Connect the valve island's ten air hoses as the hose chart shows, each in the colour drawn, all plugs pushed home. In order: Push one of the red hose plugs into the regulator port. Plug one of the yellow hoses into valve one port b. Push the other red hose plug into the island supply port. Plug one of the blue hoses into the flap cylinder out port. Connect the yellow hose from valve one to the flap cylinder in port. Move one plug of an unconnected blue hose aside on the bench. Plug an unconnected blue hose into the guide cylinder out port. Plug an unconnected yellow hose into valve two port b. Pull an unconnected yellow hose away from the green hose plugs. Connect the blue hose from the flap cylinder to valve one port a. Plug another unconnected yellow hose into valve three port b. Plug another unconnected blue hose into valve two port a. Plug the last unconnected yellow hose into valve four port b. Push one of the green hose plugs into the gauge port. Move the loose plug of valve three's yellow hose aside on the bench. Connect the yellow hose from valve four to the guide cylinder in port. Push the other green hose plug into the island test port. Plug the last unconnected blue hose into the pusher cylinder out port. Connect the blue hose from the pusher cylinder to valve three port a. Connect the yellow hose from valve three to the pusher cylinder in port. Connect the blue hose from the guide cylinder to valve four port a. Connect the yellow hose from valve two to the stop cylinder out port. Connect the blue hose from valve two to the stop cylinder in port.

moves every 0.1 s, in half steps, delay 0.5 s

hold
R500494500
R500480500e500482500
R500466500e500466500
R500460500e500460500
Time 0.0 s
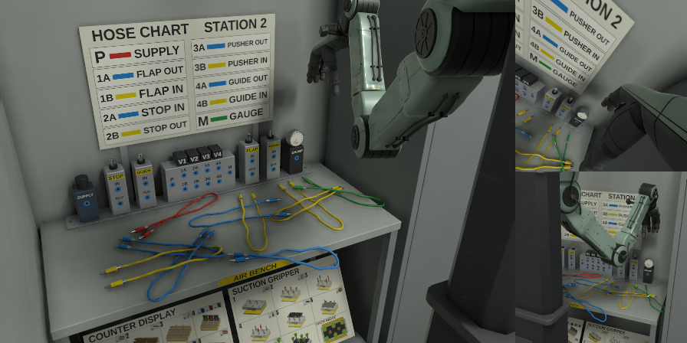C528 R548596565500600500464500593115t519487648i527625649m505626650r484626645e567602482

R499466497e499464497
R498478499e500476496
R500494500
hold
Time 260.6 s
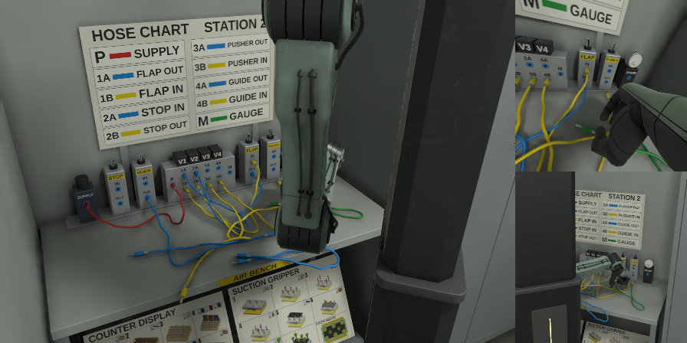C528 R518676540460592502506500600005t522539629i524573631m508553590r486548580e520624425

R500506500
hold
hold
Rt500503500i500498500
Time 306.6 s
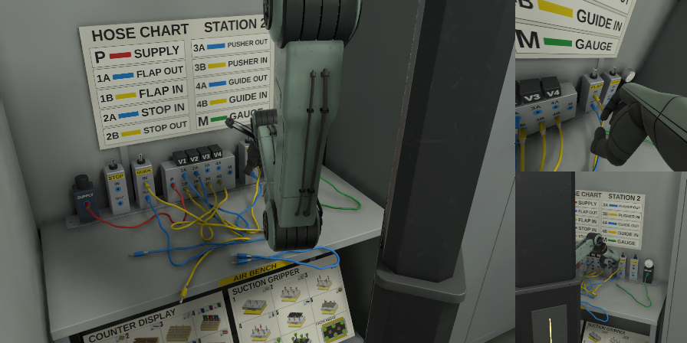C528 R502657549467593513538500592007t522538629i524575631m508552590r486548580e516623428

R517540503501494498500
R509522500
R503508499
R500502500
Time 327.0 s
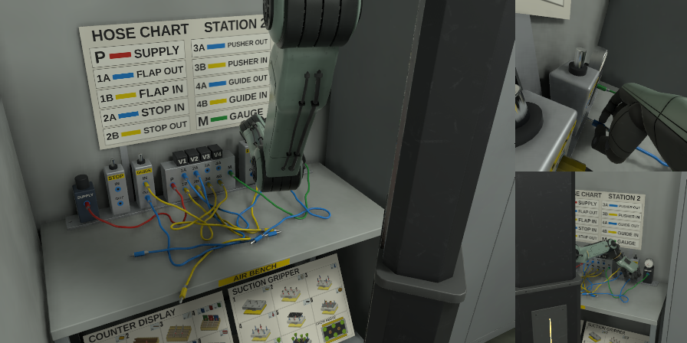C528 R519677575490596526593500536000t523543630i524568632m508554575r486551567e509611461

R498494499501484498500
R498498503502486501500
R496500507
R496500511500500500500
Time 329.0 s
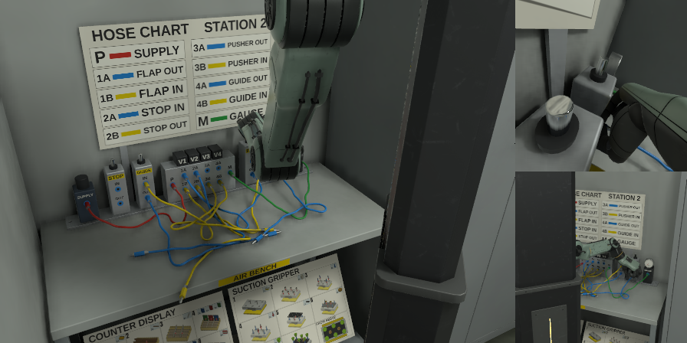C528 R516677581488596524591500542000t520545629i524569633m508554575r486551567e508608467

R500498496t499500500i499500500
R498498496501500498500t499499500i500501500
Ri500501500
R501502498500500500500t500498499
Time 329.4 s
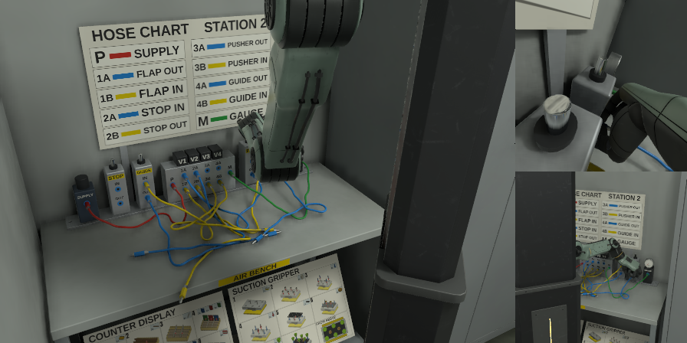C528 R516676581488596525591500542000t521545629i524569633m508554575r486551567e508608466

Rt500497499i500502499
Rt501494500i500506499m500499504r500499504
R498500499i500505498m500498508r500499506
Rt502498500i500502498m500499510r500499506
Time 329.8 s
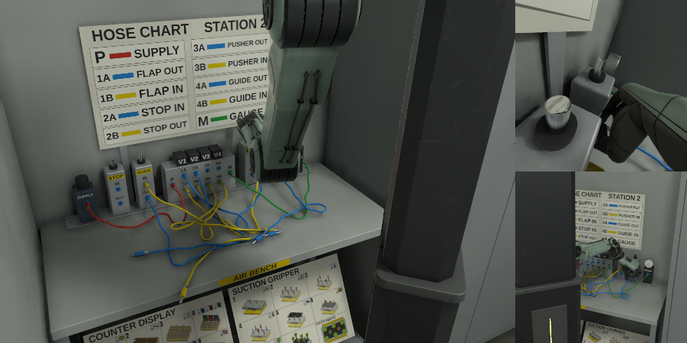C528 R516676581489596525591499542000t520544629i524571633m508554575r486551567e508609466

R498498499i500499499m500499508r500499506
R501490498i500498500m500500506r500499506
R501480494500498500500t501499500i499500500r500499505
R503460483500492500500t500499500m500501502r500499503
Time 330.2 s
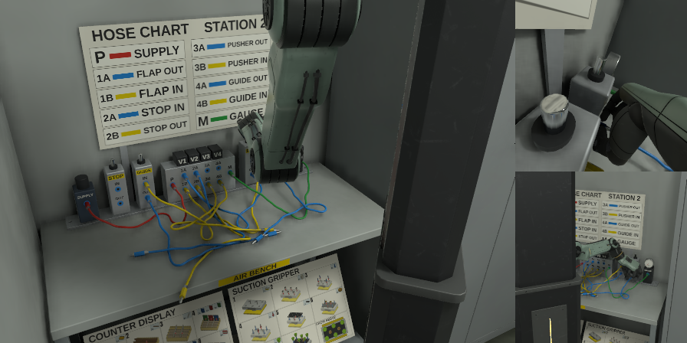C528 R516676581489596525591500542006t521539629i524575632m508553579r486550571e508609466

R502442471500486500500i500501500
R501440462502476501500
R500446452503468499500
R498456443503462499500
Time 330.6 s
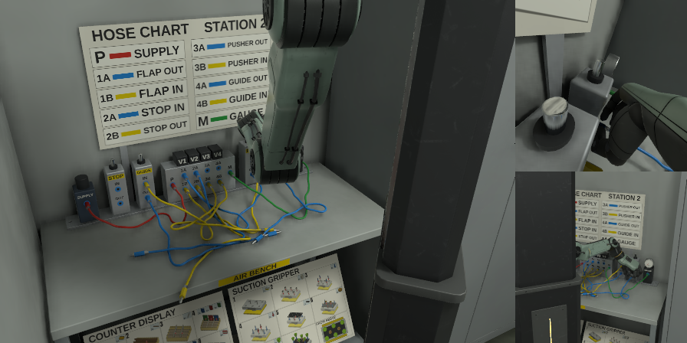C528 R516674580489596525591500542005t522539629i524574631m508552588r486549578e508610464

R493470432502452501500
R490482421503444502500
R490492416503442502500
R490498416502440504500
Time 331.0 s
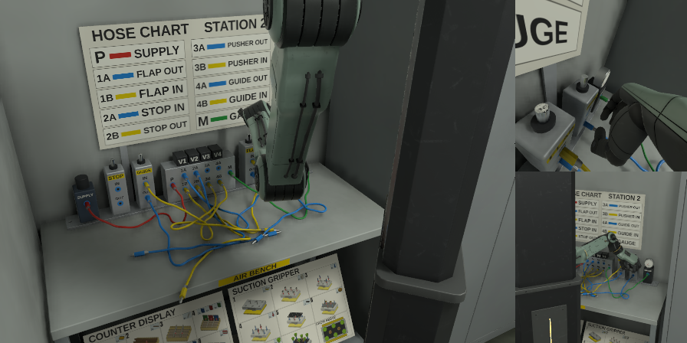C528 R516662572485596524582499557007t522538629i524575631m508553589r486548580e511616452

R489502418502442504500
R490502421502444504500
R489502422502442504500
R488502420501440505500
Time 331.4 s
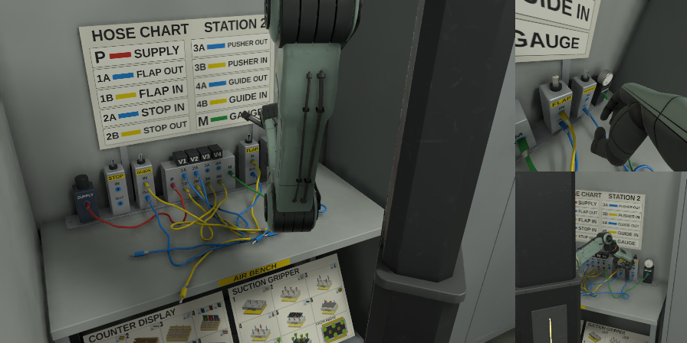C528 R514657555476595518554497584007t522538629i524576631m508553589r486548580e516623432

R488500417501440505500
R485504413500438504500
R485508413499436506500
R486526423499442506500
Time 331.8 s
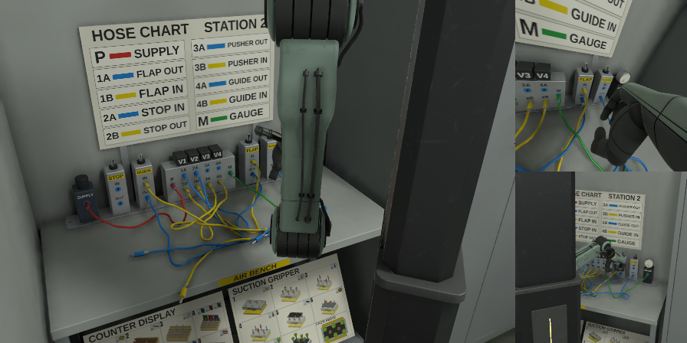C528 R511657537469595508513496599007t522538629i524576631m508553589r486548580e517625419

R490544437497452505500
R493562452498462503500
R495572465498472503500
R496562475497482501500
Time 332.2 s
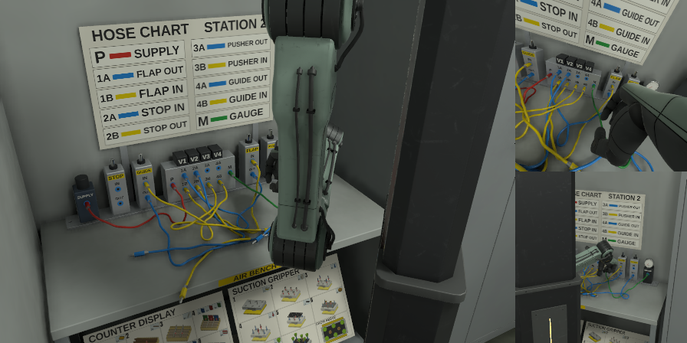C528 R508658517466594494467494594007t522538629i524576631m508553589r486548580e517625413

R497540485497488501500
R500520493
R501506498500498500500
hold
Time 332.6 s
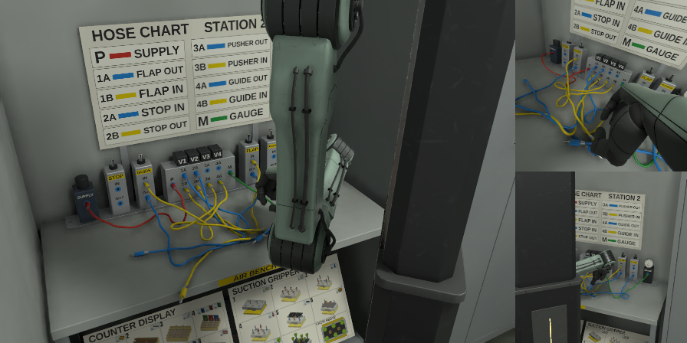C528 R506670505466593484441493581007t522538629i524576631m508553589r486548580e517625413

hold
R487514490503490495500
R474530481506478490500
R471538479509476489500
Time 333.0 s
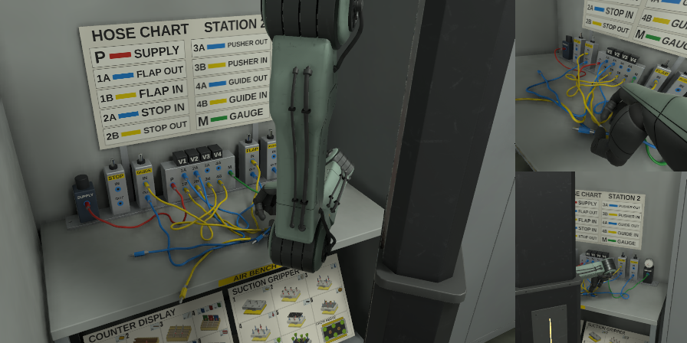C528 R506676503467593481437493577007t522538629i524576631m508553589r486548580e517625413

R475536483508480491500
R487530490504488493500
R498522496
hold
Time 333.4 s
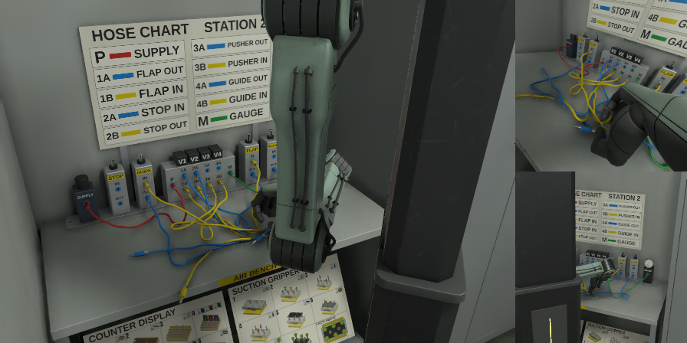C528 R504679501472594481430494572007t522538629i524576631m508553589r486548580e516625412

R500502500
hold
R500502500t500503500i500496500
Rt500505500i500494500
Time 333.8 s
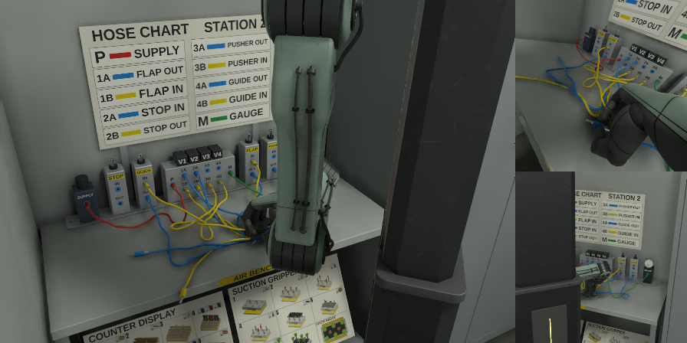C528 R501686499479596482423495564007t522538629i524576631m508553589r486548580e516625411

hold
Ri501494499
Rt500497500i501494499
Rt501508495i502490494m500500499r500500499
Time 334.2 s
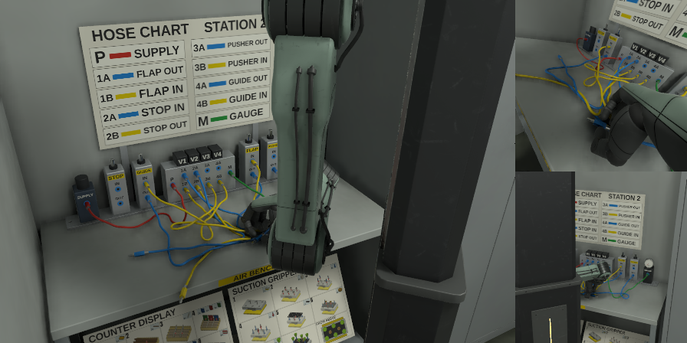C528 R500686499479596482423495564006t522538629i524575631m508553589r486548580e516625411

Rt503520489i504481488m500500496r500500496
Rt504528483i505476482
Rt504526484i505477484m500500496r500500496
Rt505526485m500500496r500500497
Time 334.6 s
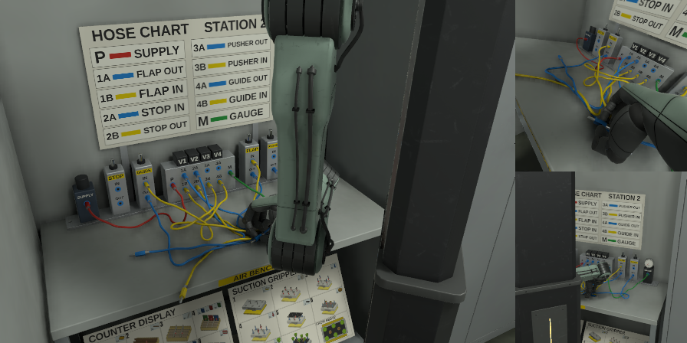C528 R501686499479596482423495564001t522541629i524570632m508553589r486548580e516625411

Rm500500496r500500497
Ri505476484m500500496r500501497
hold
Rt505523487i504479487
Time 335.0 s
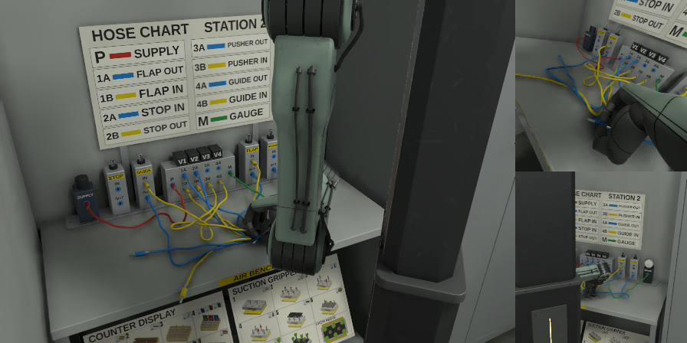C528 R501686499479596482423495564000t520543627i525567629m508553585r486548575e516625411

R500500500501498503500t504512494i502490494m500500503r500499503
Rt503499499i500503499m500500506r500499507
R500496500t502494501i498508501m500500507r500499507
R500494500t502509497i501491497m500500505r500500503
